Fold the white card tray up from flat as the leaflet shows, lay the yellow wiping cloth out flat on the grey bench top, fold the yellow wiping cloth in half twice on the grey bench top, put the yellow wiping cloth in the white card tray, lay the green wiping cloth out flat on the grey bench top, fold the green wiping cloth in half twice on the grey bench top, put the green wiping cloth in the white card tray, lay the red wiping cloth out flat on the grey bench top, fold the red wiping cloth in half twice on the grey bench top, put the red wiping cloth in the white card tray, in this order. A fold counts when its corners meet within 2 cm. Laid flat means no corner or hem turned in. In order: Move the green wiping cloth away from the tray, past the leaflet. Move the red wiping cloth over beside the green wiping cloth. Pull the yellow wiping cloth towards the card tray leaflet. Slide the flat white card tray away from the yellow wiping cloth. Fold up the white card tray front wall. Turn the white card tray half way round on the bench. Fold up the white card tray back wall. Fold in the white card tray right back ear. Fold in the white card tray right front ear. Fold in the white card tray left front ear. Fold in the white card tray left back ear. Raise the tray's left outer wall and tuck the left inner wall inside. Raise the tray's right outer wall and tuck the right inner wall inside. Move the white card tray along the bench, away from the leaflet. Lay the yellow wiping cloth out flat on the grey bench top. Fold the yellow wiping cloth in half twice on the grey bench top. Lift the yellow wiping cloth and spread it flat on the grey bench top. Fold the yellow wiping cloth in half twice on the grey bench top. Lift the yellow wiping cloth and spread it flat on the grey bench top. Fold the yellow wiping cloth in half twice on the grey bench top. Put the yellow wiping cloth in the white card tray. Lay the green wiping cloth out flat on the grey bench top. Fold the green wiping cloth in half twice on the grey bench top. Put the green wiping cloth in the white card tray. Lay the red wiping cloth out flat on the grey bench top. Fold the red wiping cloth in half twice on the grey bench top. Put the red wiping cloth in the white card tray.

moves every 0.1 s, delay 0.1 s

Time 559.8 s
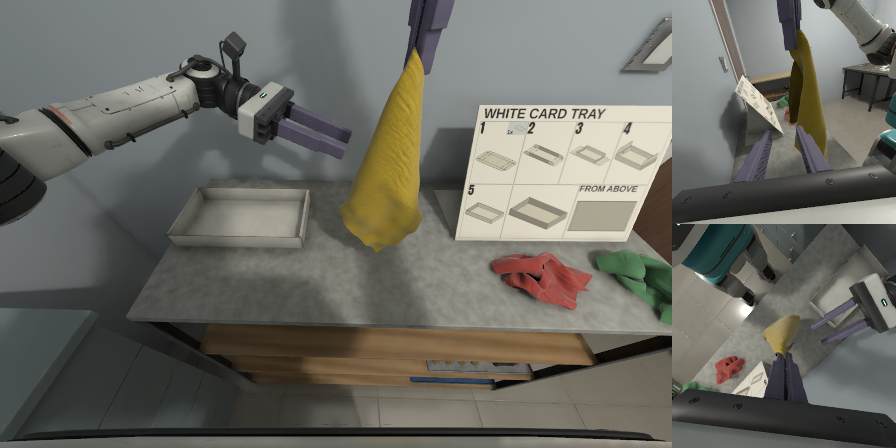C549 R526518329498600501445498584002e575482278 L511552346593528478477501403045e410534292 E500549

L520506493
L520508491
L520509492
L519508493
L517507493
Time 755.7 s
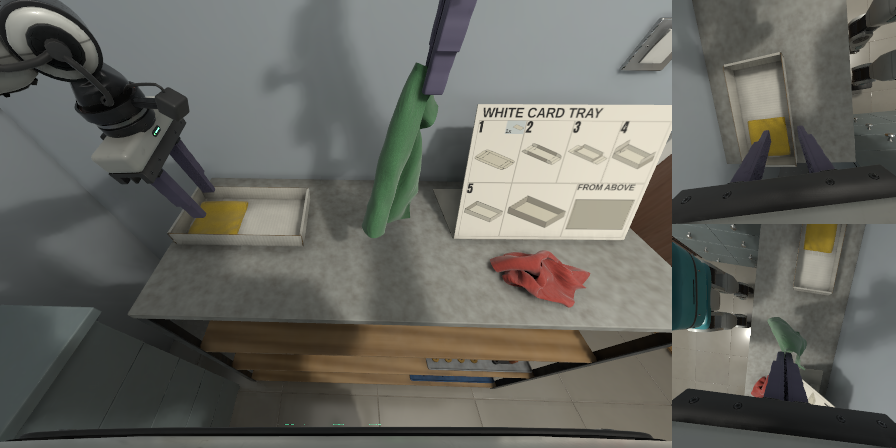C549 R531522326498600502503498600002e584483277 L440577332508598518498518402050e379518264 E500549

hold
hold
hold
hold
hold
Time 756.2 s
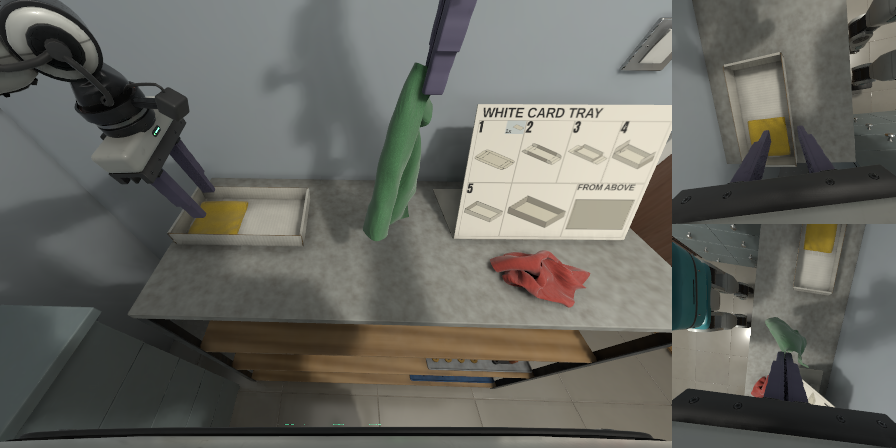C549 R531522326498600502503498600002e584483277 L440577332508598518498518402050e379518264 E500549

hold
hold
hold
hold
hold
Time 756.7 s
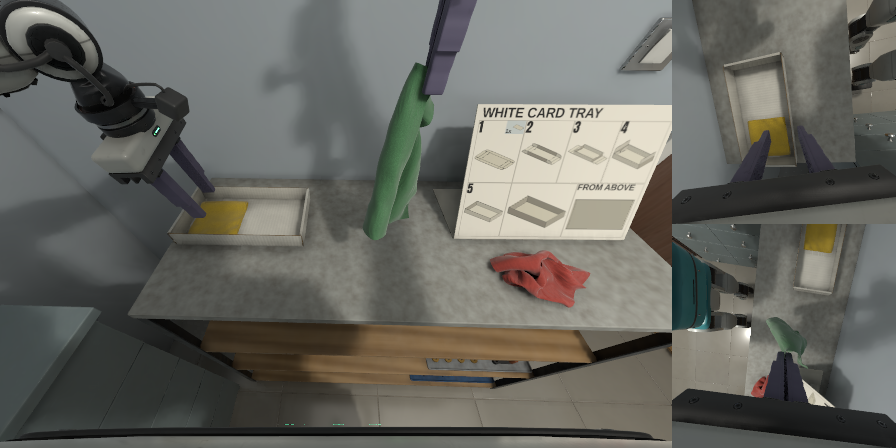C549 R531522326498600502503498600002e584483277 L440577332508598518498518402050e379518264 E500549

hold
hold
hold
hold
R500500500500492499500 L502496499499500496500
R499500500500485499500 L504492499497501492500
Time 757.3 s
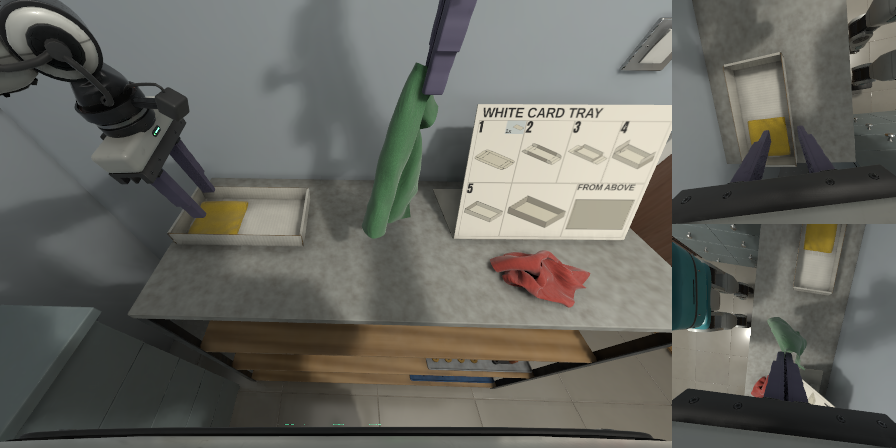C549 R531522326498600502501498600002e583483277 L440577332509598518498518402050e379518264 E500549

R499500500500483500500 L505490500497501491500
R500500500500483500500e500497498 L506490500497501491500
R501500500500483500500e499494495 L506491499497501491500
R500500499500483500500 L506491499497501491500
R500500500500483500500 L506491499497500491500
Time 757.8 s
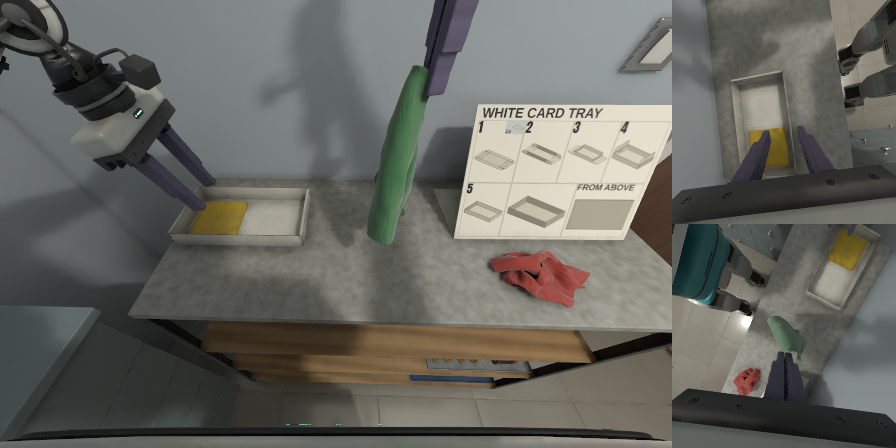C549 R531522326498600502470498595002e583483277 L443572332526596512499513401050e378519263 E500549

R500500500499483500500 L507491499497501491500
R500500500499483500500 L507492498497501491500
R500500500500483500500e500500500 L507492498497501491500
R500500500500482500500e500497497 L507492498497501490500
R500500500500482500500e500496496 L508493498497501490500
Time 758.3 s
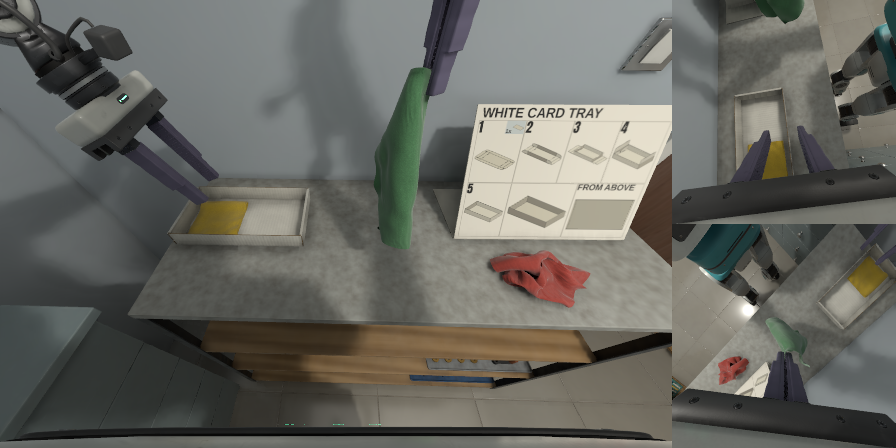C549 R531522326498600500443498582002e583484278 L446567331540591507500508400050e377521262 E500549

R500500500500483500500 L508494498497500491500
R500500500500483500500 L508494499497500491500
R501500500500483500500 L508494499497501491500
R500500500500483500500 L508495499497501491500
R500500500500484500500e499497498 L509496499498500491500
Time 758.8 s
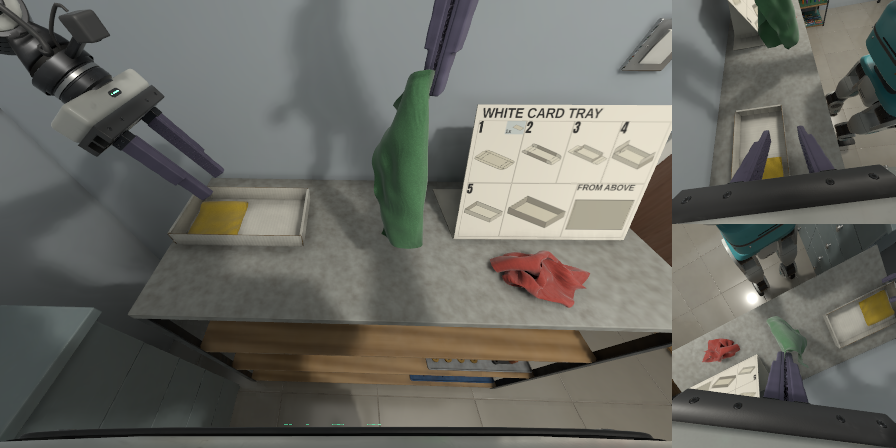C549 R531522326498600500418498557002e583484278 L451563330557582501499502400050e376523261 E500549

R500500500500485500500e498494495 L509497499500500492500
R500499500500486500500 L509497498500500492500
R500500500500485500500 L509496499500500492500
R500501500500485500500 L510496500500500492500
R500500500500485500500 L511497500500500492500
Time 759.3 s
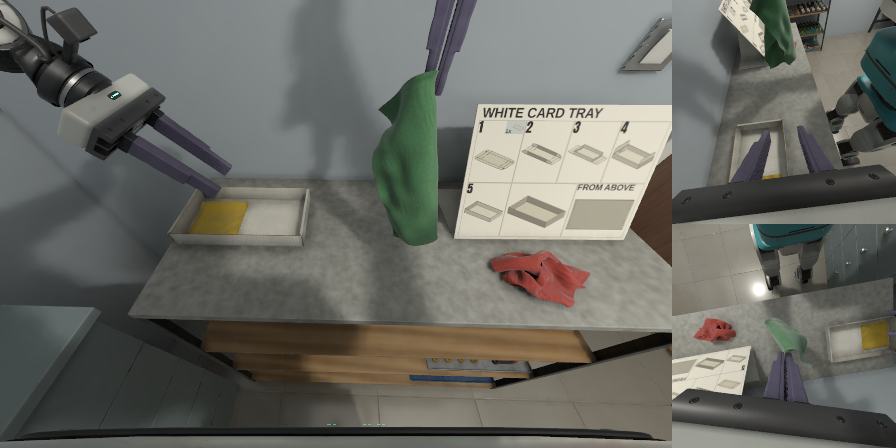C549 R531522325498600499405498531002e583483278 L456560330569573500499501400050e375526260 E500549

R500500500500485500500 L511497499500500491500
R500500500500485500500e500496497 L511497499500500491500
R500500500500486500500e499493494 L511497499500500492500
R500500499500486500500 L511497499500500492500
R500500500500485500500 L511496500500500492500
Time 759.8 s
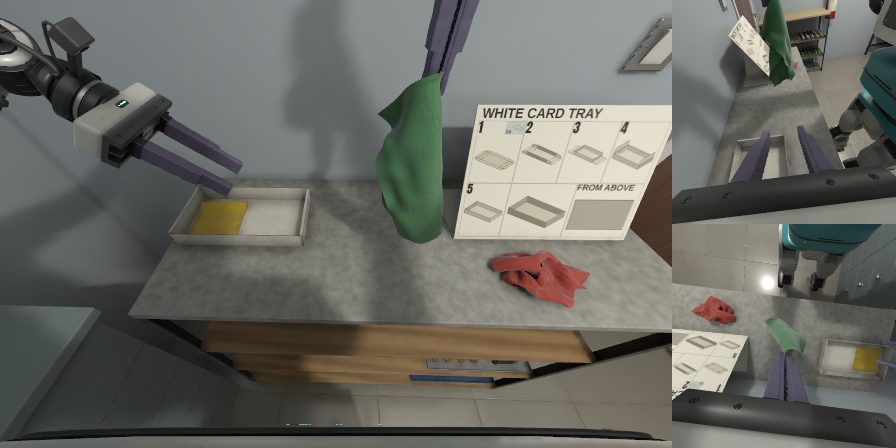C549 R531522325498600498400498503002e583483277 L462558329579561500499501400050e374529259 E500549

R500500501500485500500 L512497500499500492500
R500500501500485500500 L513497499500500492500
R500500500500485500500 L513498498500500492500
R500500499500485500500 L513497498500500492500
R500500500500485500500 L513497499500500492500
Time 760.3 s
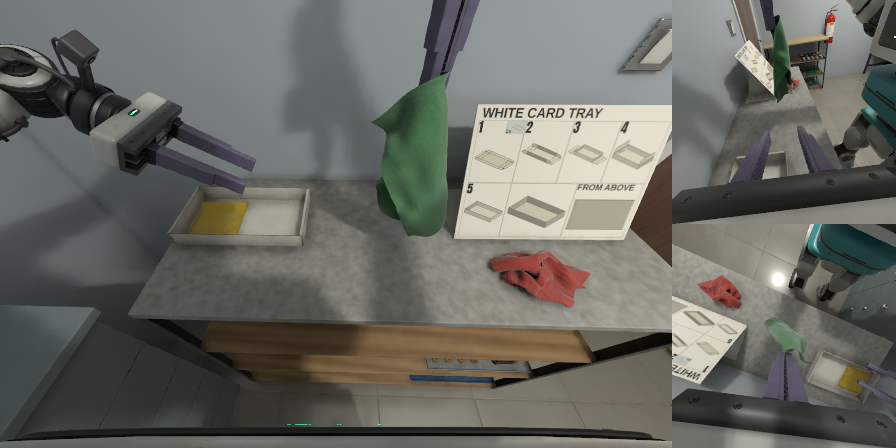C549 R531522325498600498403498475002e583484278 L469556329587549500499501400050e374532259 E500549

R500500500500486500500e500500500 L513497499500500491500
R500500500500486500500 L513497499500500491500e500504501
R500500500500485500500 L514497499500500492500
R500500500500486500500 L513497500500500493500
R500500500500491500500 L508499500499500495500
